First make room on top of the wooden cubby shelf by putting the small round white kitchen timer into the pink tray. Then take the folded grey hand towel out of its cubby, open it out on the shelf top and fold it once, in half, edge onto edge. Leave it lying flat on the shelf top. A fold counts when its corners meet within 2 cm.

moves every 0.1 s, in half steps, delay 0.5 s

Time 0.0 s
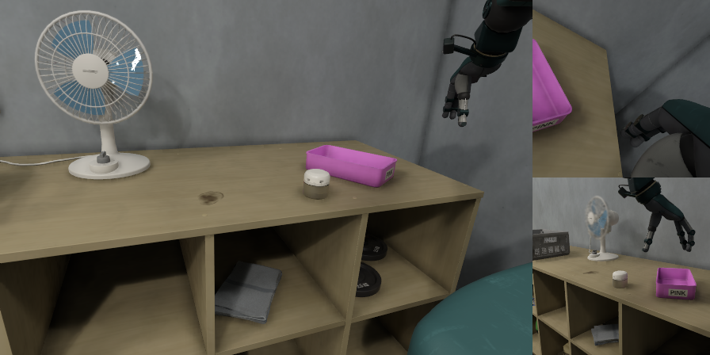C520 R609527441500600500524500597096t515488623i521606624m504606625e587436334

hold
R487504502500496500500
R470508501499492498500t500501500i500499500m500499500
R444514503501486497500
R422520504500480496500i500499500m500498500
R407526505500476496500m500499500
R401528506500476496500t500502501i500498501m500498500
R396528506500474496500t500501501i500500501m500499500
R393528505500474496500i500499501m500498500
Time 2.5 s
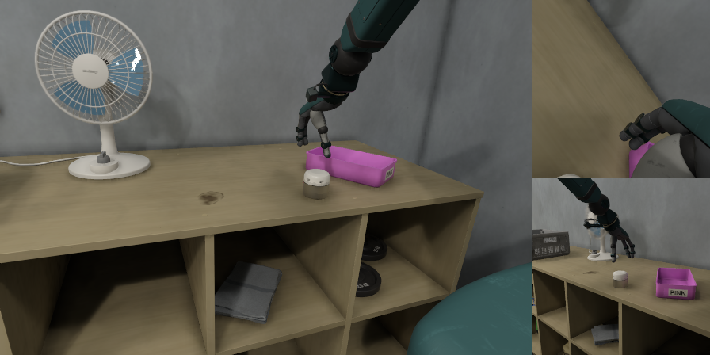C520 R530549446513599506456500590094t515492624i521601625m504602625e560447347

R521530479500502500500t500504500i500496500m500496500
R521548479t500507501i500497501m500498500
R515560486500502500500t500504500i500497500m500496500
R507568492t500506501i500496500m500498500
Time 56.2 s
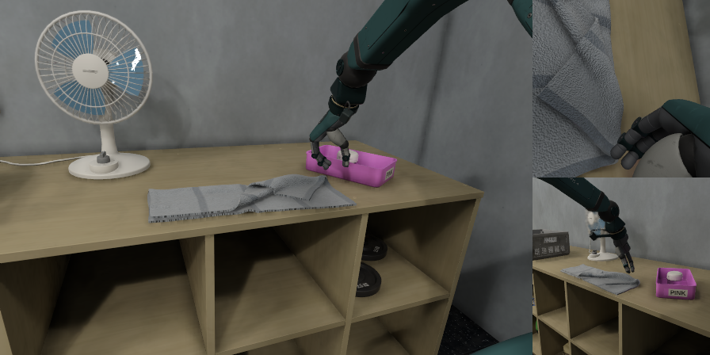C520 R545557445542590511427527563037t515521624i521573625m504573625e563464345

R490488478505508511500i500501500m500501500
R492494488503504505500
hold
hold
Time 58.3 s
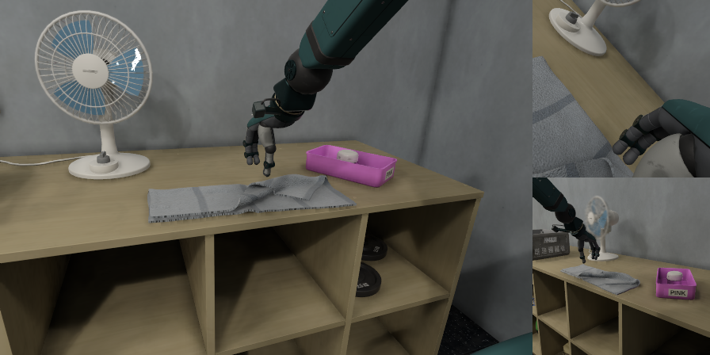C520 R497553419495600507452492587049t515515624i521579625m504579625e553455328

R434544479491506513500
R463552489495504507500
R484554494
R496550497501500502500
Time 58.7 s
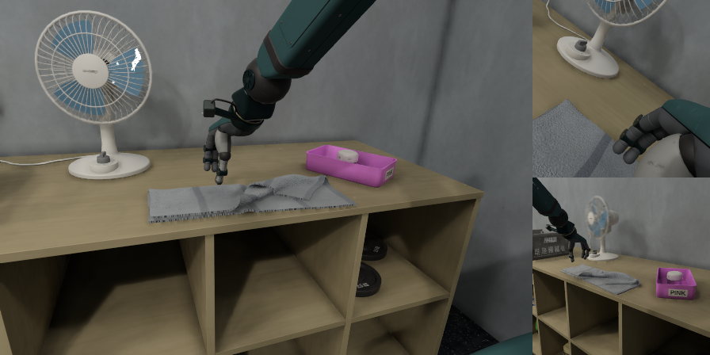C520 R474556413479598498460493592051t515514624i521580625m504580625e545459330

R500544496
R500526487500498500500
R500510473500496500500
R502502463500496500500
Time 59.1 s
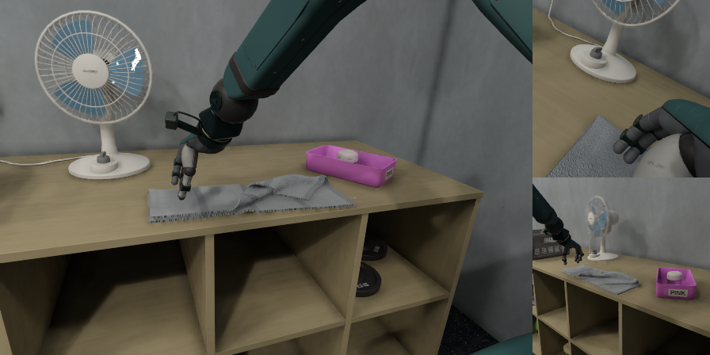C520 R460564408469595493466496594051t515514624i521580625m504580625e537465333

R501500462500496500500
R501500462500496500500m500499500
R500502464500496500500
R499500476
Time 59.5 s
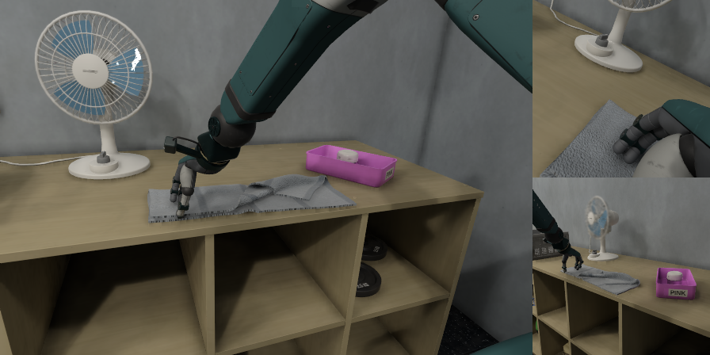C520 R459573407469595493466496594051t515514624i521580625m504581625e534469335

R497500490499498498500
Rm500498500
hold
hold
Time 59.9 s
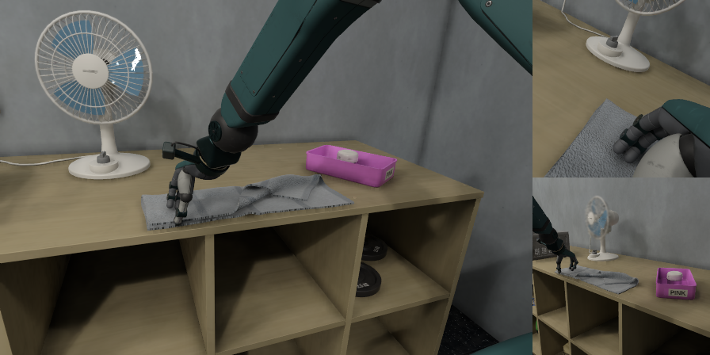C520 R459573400469595492463495593052t515514624i521580625m504581625e535466332

hold
R499502503t500505500i500497500m500498500
Rt501517498i499489499m500494499
R499502503501500502500t502528494i499482497m500490498
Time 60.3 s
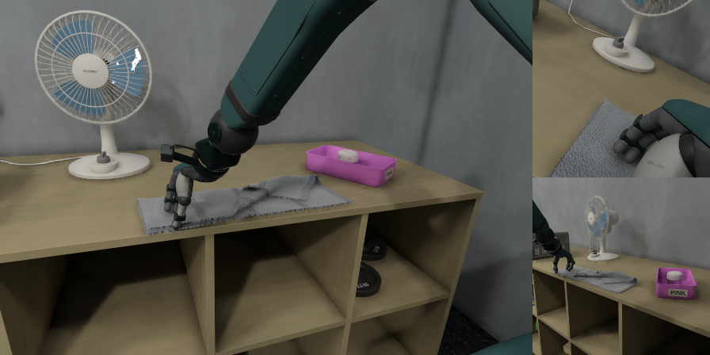C520 R459573397469595492461496592051t515514624i521580625m504580625e535465330

R499502503t502530491i499480495m500488497
R497500504501500502500t502522493i500484496m500488498
R498500505501500502500t501511497i500491498m500491499
Rt500505499i500494499
R500500504501500502500t500504499i500494499m500495500
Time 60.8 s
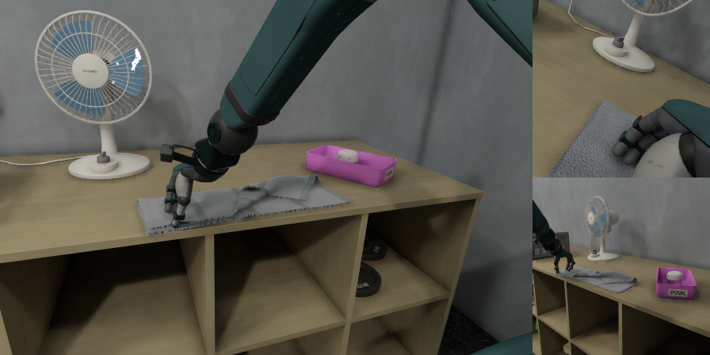C520 R459573397469595492461496592036t516524623i521573625m504577625e535465331

R498500505t500502500i500494499
R498500505504500503500t500504499i500493499m500496500
Rm500496499
R499502503t500508498i500491498m500496500
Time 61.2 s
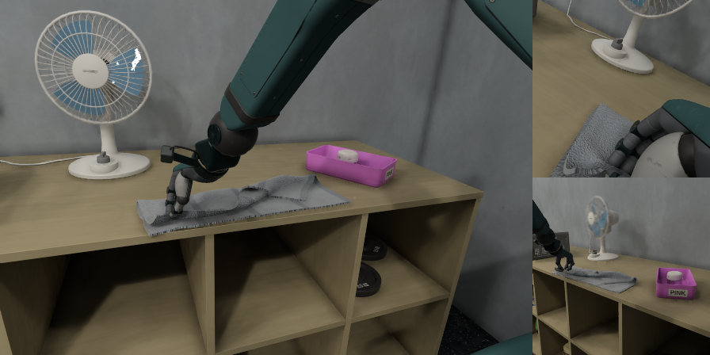C520 R459573398468595493462494592004t517543619i521560622m504564623e535465331

R498502505t500511497i499490497m500495499
R498502505t501515494i499487495m500494498
R500502504t501518492i499484494m500492497
R500502504500502500500t501519491
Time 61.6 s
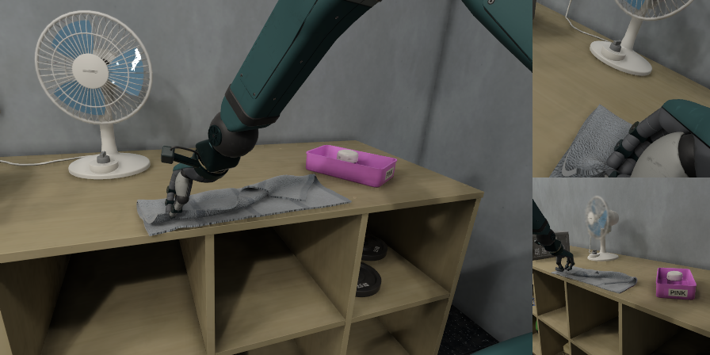C520 R459573399467594494462492592003t517542620i521559624m504561623e534466331

R498502505i499483493
Rt501520490i499482492m501493497
R497502504t502521490
R500502504
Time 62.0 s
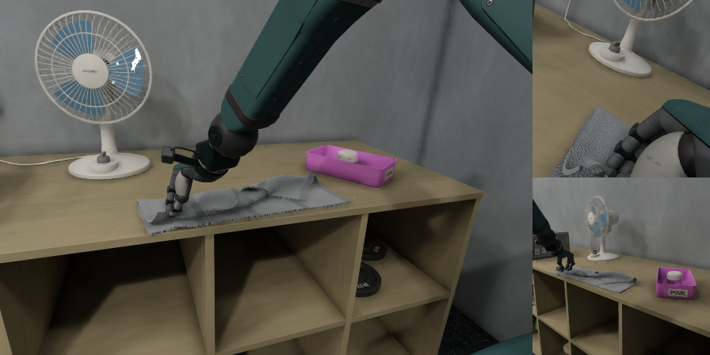C520 R458573400467594495462492592001t517543621i521559624m504558624e534466332

hold
R499500503m500493497
R495488507
R493474512
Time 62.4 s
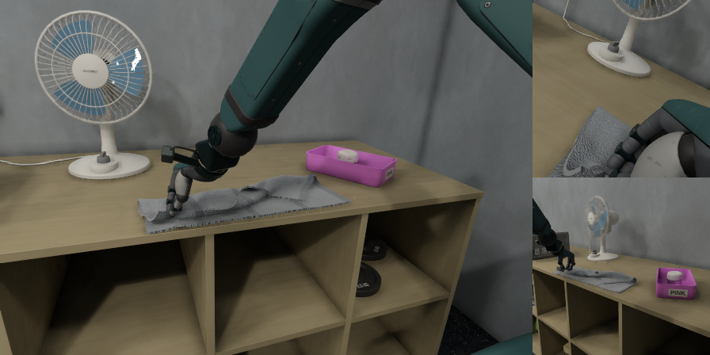C520 R458573400467594495462492592000t517543621i519558625m504557623e534466332

R491458518500502500500t502521490
R490452520
R490454520i500481492
R493464517m501492497
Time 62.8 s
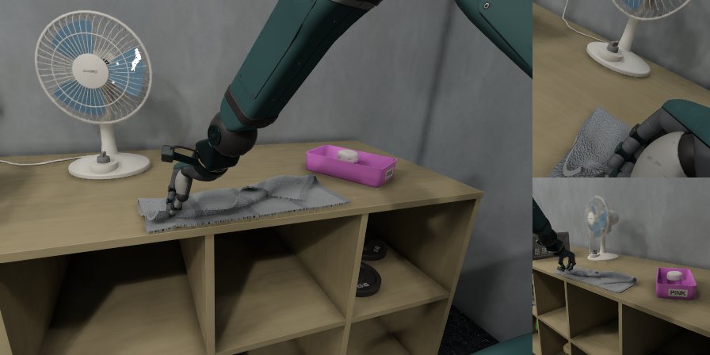C520 R458573401467594495462492592000t517543621i519559625m504557623e534467332

R495478509
hold
hold
Rt503522490
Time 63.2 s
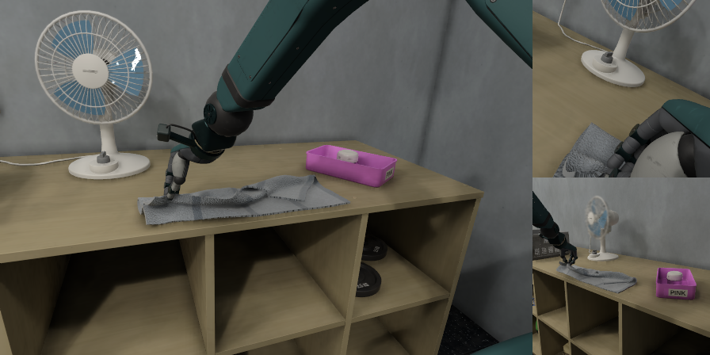C520 R456564405467594495463492593000t516543621i519559625m503557624e535465331

hold
Ri503480492
Rt503522489m501492496
Rm501491496
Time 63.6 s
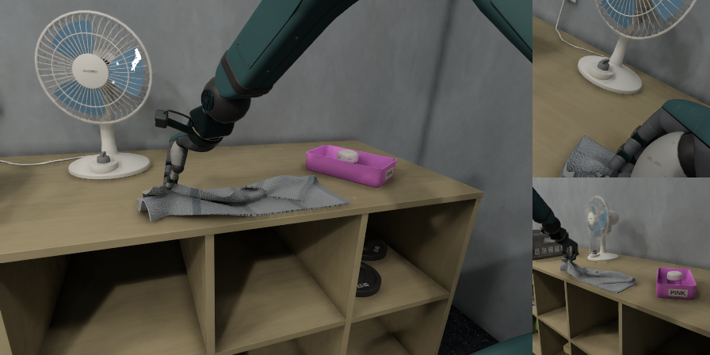C520 R455561407467594495463492593000t516543621i517558625m504556624e536465331

Rt500523489
hold
Rm500493497
Rt500524488i494481492
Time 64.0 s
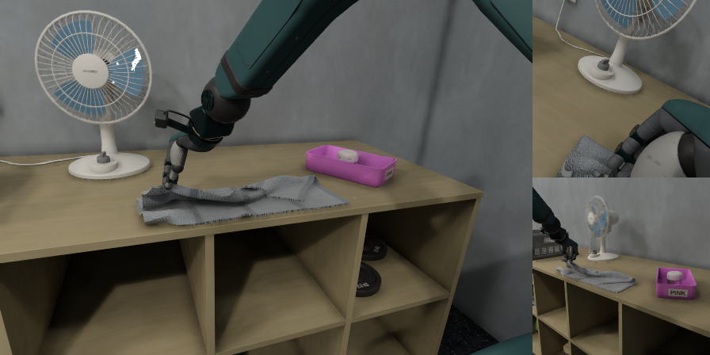C520 R455561407467594495463492593000t518543622i522558625m504556624e536465331

hold
Rm501493497
Rm501491497
hold
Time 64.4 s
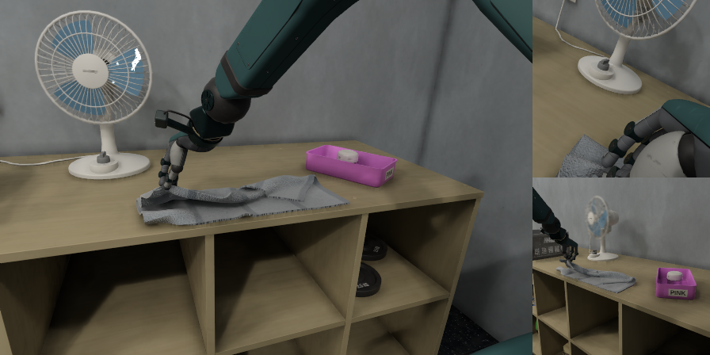C520 R455561407467594495463492593000t519543622i526557625m504554624e536465331

Rm501491496
Rt501522489
hold
hold
Ri494485493
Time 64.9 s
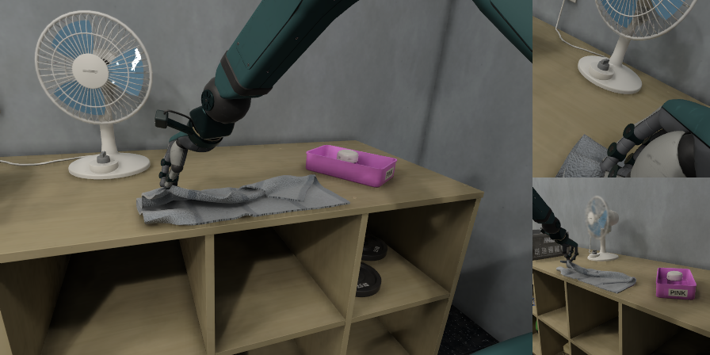C520 R455561407467594495463492593000t518546622i525551624m503554624e536465331

hold
R498496505t501522488m501490495
R492482520503500501500i493488494
R483466535505500502500
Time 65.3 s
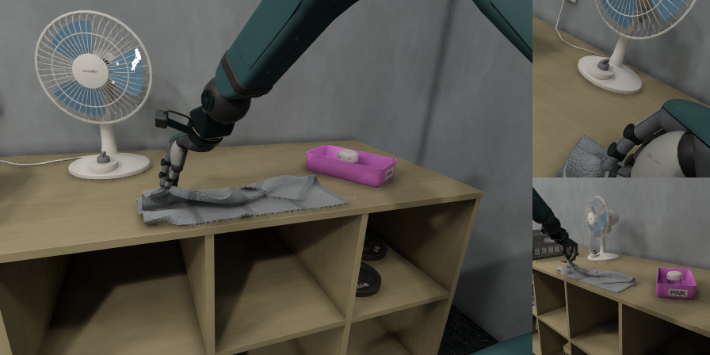C520 R455561407467594495463492593000t517546622i525551624m503554625e536465331

R475452550510498502500
R470444561512498503500
R466444568513498505500
R465456570515498504500
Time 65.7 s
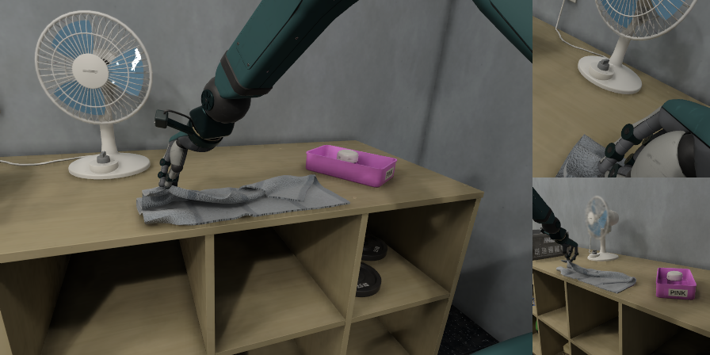C520 R455560407467594495463492593000t517547622i527549623m503554625e536465331

R463484576515496504500t502521489
R463516576515496504500
R465544570515498504500
R469560564515498504500
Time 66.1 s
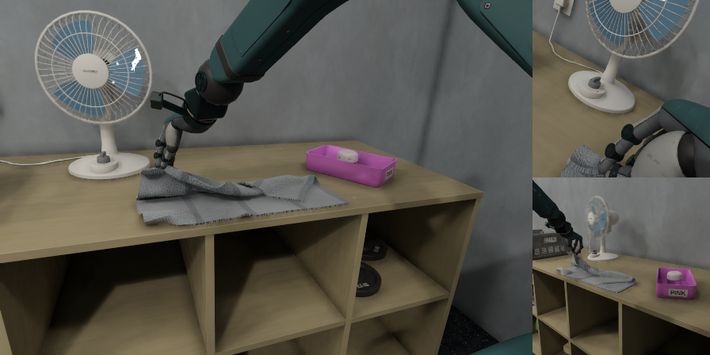C520 R450552416466594500462486592000t517548621i527549623m502554625e535467333

R472568562514498502500
R473568560512498503500
R475562554510500502500
R477554549
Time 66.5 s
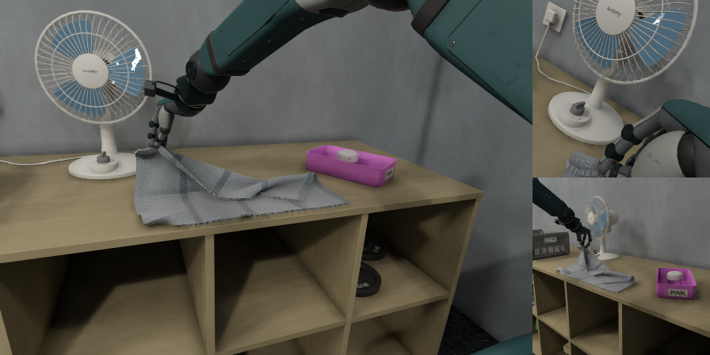C520 R442548432464593508461477589000t517548621i527549623m502555625e531477341

R480546541
R485536529
R494518516
hold
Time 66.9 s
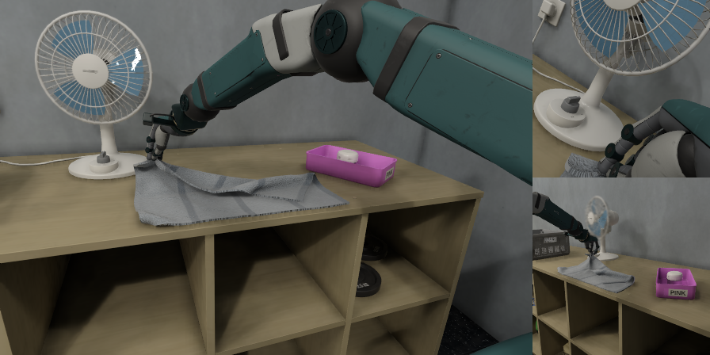C520 R436560445463591516459468586000t517549621i527549623m502555625e525495349

hold
R500502500501500502500
hold
hold
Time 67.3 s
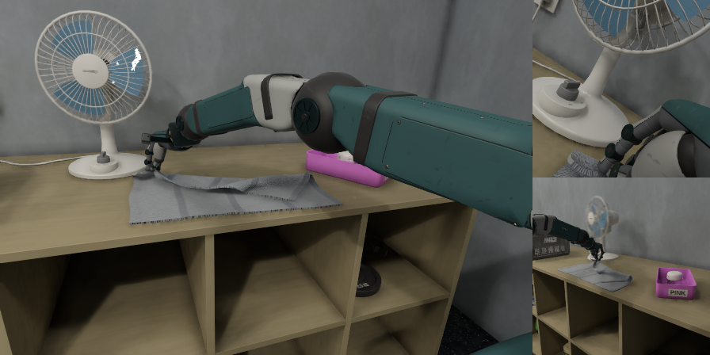C520 R432570453463591518460467585000t517549621i527549623m502555625e522517354

hold
Rt500509495i493494497m502495497
Rt499490501i494508500m502506499
Rt498477504i496516502m501512500
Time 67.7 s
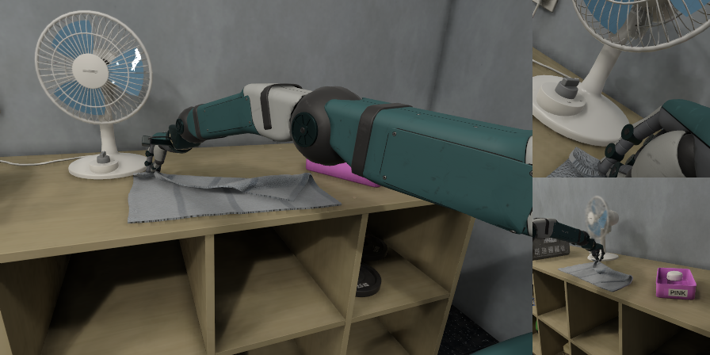C520 R432570454462591519460466585000t517549621i527549623m502555625e522519354

Rt498475504i499513500m501513500
Rt499482502i499511501
Rt500493500m501503500
Rt500499500
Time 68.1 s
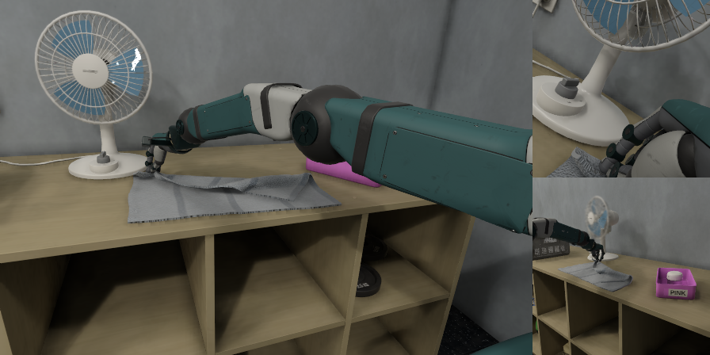C520 R432570454462590519460466585000t517549621i524552625m503555625e522518354

R500496500
R501480497
R504460494
R514444489499500498500
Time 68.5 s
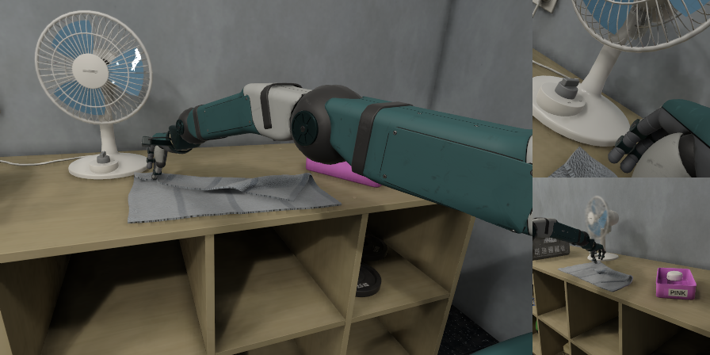C520 R432570454462590519460465585028t515525624i521567625m504569625e522518354

R528440484498500496500t500498500i500502500m500501500
R557452481497500490500
R583472478496502487500t500497500i500502500m500503500
R599488474495502485500
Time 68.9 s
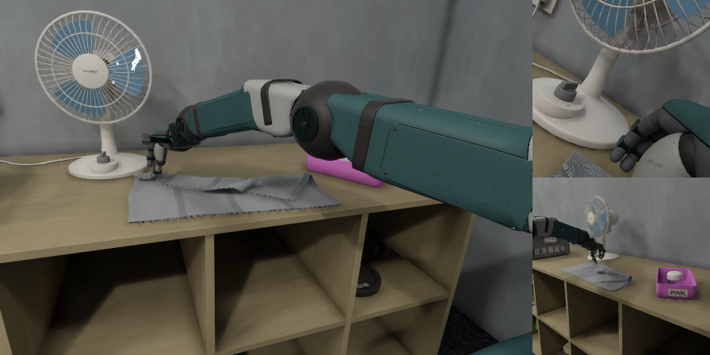C520 R432568454462590519460465585028t515525624i521568625m505569625e522517354

R601492473495502485500t500497500i500502500m500503500
R603492474493504486500
R601494475493504486500t500497500i500503500m500502500
R602494477492504484500
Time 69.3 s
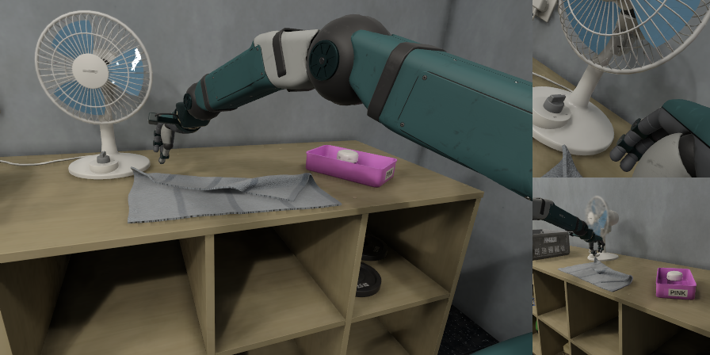C520 R440558450466592518459468585031t515524624i521570625m505569625e525499352

R602494477492504484500t500497500i500503500m500503500
R602492477492504484500
R602494477493504486500t501497500i500503500m500503500
R605494478491504486500
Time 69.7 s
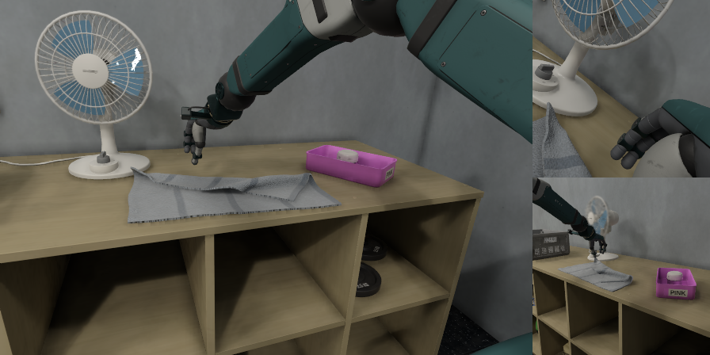C520 R461556445475595516459474587037t515521624i521572625m505573625e535480347

R605494478491506486500t500497500i500503500m500502500
R602494477491506486500t500498500
R602494477489506487500t500498500i500502500m500503500
R601494480489506487500
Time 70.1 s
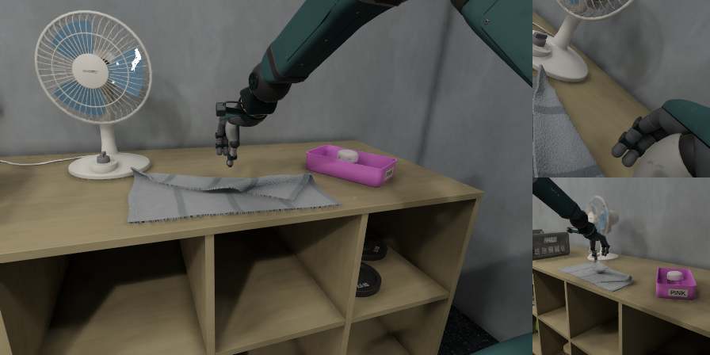C520 R482554439485598512459482589042t515518624i521575625m505576625e544469342

R596494482490506489500t500498500i500502500
R577496485491504491500
R555496489494504492500i500501500
R531498496
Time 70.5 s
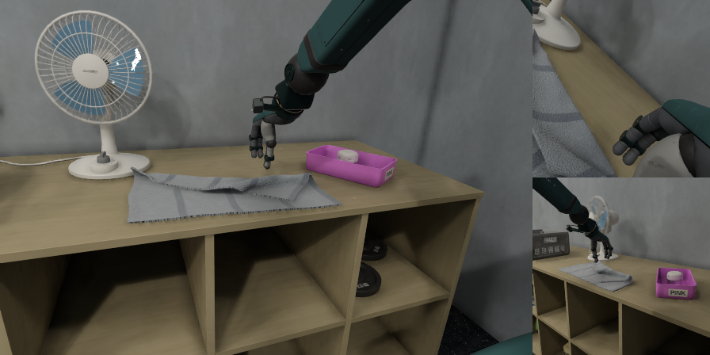C520 R503553434494600507461491592048t515515624i521578625m504578625e553460336

hold
hold
hold
hold
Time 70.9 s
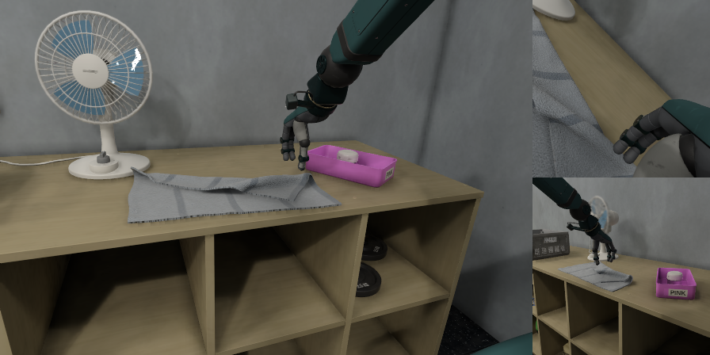C520 R520552430501600502464499593052t515514624i521580625m504580625e560455332

hold
R496504502500506504500
R491510504500510509500
R486518507501516515500
R482522509501522520500
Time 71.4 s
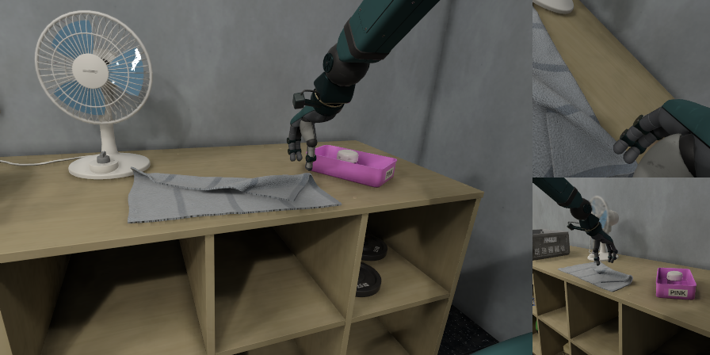C520 R523552429502600501465500594052t515513624i521580625m504580625e561455331

R479524508501524524500
R478524509501526524500
R476526510499526525500
R476526510499524525500
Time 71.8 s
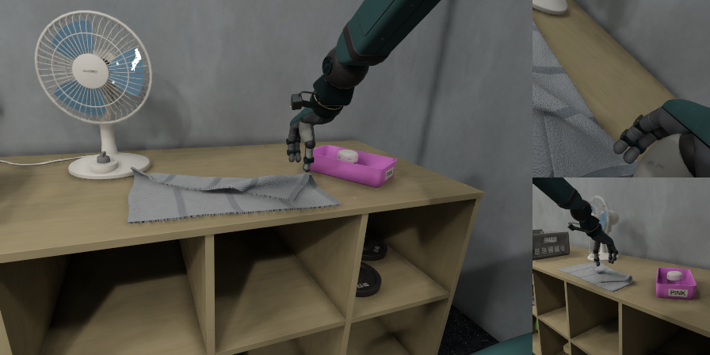C520 R522553430498600501469499595052t515513624i521580625m504580625e561455332

R478528509501524524500
R481530507501522524500
R487538504500516518500
R493544503500508509500
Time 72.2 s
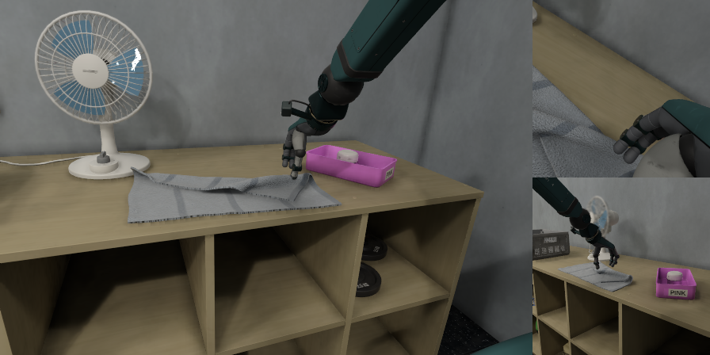C520 R517558432481598503487495599052t515513624i521580625m504580625e559457335

R496544502
R498536501
R500522500
hold
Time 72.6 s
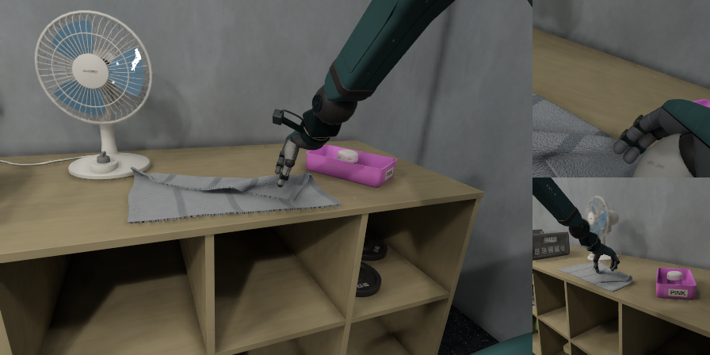C520 R512564434465594506504495600052t515513624i521580625m504580625e557460338

hold
hold
R501500502501500502500t500504500i500498500
Rt501512499i500493499m500497500
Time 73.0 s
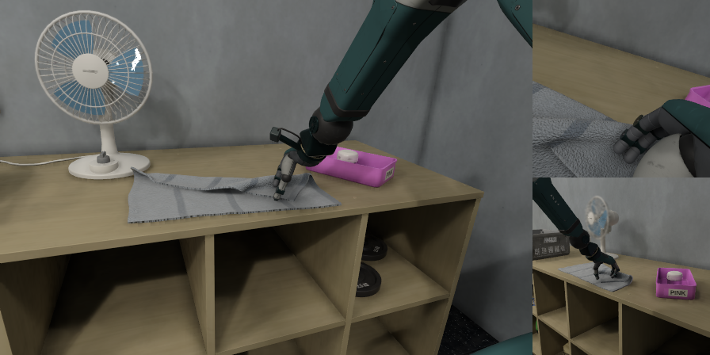C520 R511572434463593507506495600052t515513624i521580625m504580625e555464343

R502500504t500505500i500495500m500496500
R500500504501500502500t500504500i500495500m500496500
R500500504503500501500t499502500i500496500m500496500
R502500504i500496500m500496500
R502500504503500501500t500503500i500496500m500496500
R502500504t500503500i500496500m499496500
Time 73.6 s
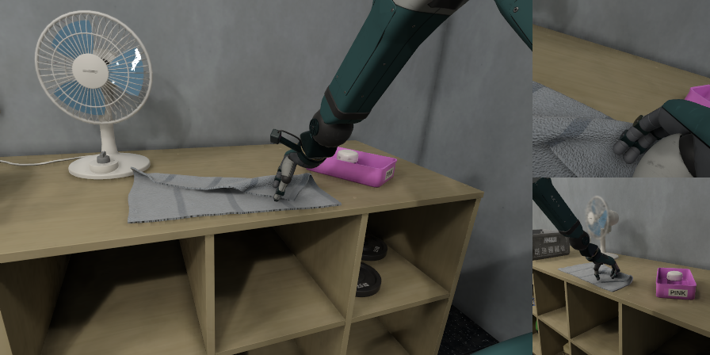C520 R511573434463593508506494600046t515518624i521578625m505579625e555465343

R502502504503500501500i500496500m499496500
R502500504t500503500i500496500m500491500
R500500504503500501500t500503500i500496500m500496500
R500500504t500509500i500496500m500496500
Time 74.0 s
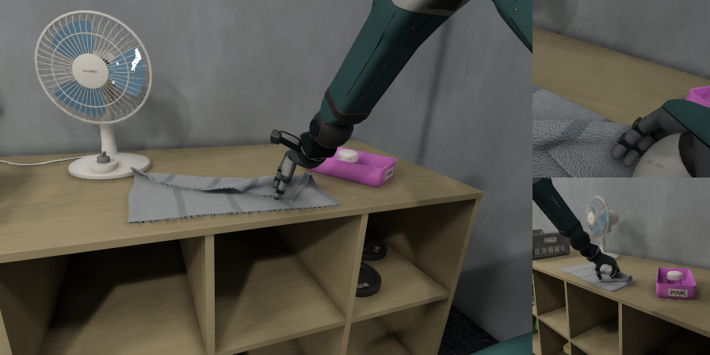C520 R511573435463592509507493600036t515522624i521572625m505574625e555465343

R500502504t500503500i500496500m500496500
R502500504t500503500i500496500
R502500504t500503500i500496500m500496500
R500500504501502502500i500496500m500495500
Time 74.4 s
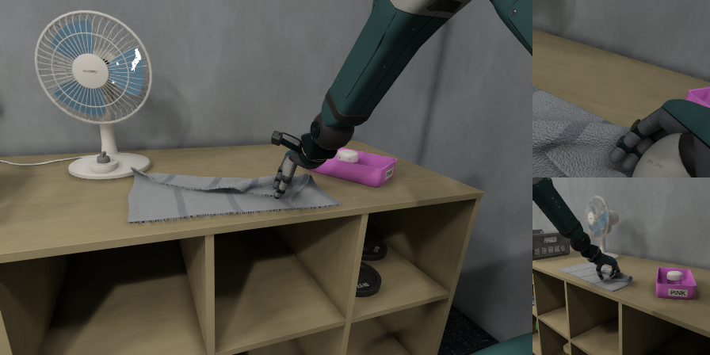C520 R511573436462592511507491599028t515525624i521567625m504569625e555465344

R500502504t500504500i500496500
R500502504t500504500i500495500m500495500
R502502504t500504500i500495500m500495500
R502502504t500504500i500495500m500495500
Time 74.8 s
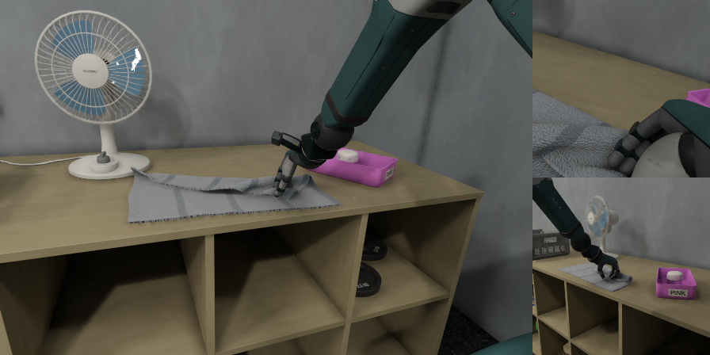C520 R511573437462592511507490599018t515530624i521562625m504564625e555466344

Rt500505500i500494500m500495500
R501500502t500506500i500494499m500495500
R501490506t500507499i500492498m500494500
R500476513t500503499i500496499m500494500
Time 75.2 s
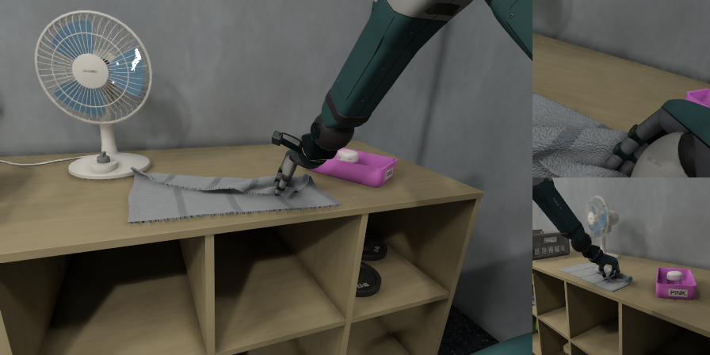C520 R512573438461591512508490599009t515534624i521557625m504559625e555466345

R502462521500502500500m500493499
R503456525t501519495i498489496m500495497
R504460522500502500500t502531488i498482492m501493494
R502468517t504539483i497476489m501490493
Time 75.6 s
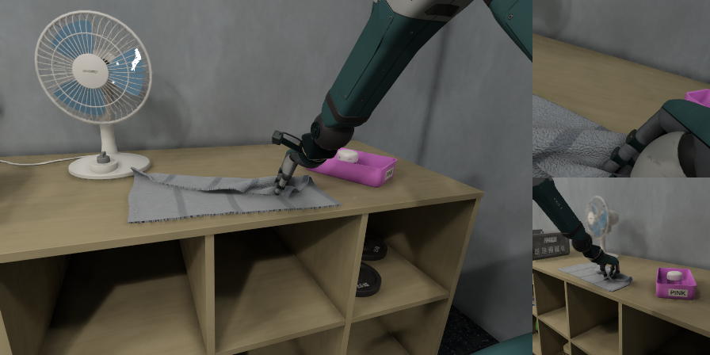C520 R512572439462592512508490599004t516535626i521553626m504554626e555466345

R501480511i498475488
hold
hold
hold
